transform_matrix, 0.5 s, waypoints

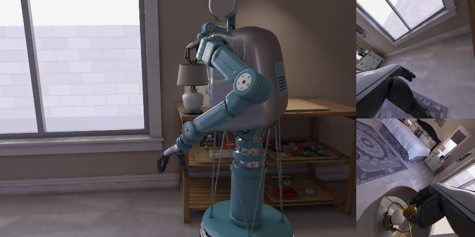R 451 -256 1065, 0 -1 -100, 70 71 -1, 15, tips 15 32 124, 25 63 125, 6 60 124. L 191 375 631, 0 0 -100, -100 0 0, 96, tips 15 12 123, 21 -106 124, 4 -106 125. Base. Camera -397 1263 1097, 52 -82 -22, -85 -53 -2
right matrix: -0.709 0.705 -0.001 0.451 0.705 0.709 -0.011 -0.256 -0.008 -0.008 -1.000 1.065; gripper: 0.015; thumb: 0.015 0.032 0.124; index: 0.025 0.063 0.125; middle: 0.006 0.060 0.124
left matrix: 0.004 -1.000 -0.004 0.191 -1.000 -0.004 -0.001 0.375 0.001 0.004 -1.000 0.631; gripper: 0.096; thumb: 0.015 0.012 0.123; index: 0.021 -0.106 0.124; middle: 0.004 -0.106 0.125
base: 0.000 0.000 0.000

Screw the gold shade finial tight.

right matrix: -0.045 0.999 -0.002 0.450 0.999 0.045 0.000 -0.256 0.000 -0.002 -1.000 1.065; gripper: 0.001; thumb: 0.019 0.059 0.112; index: 0.022 0.048 0.120; middle: 0.006 0.049 0.119
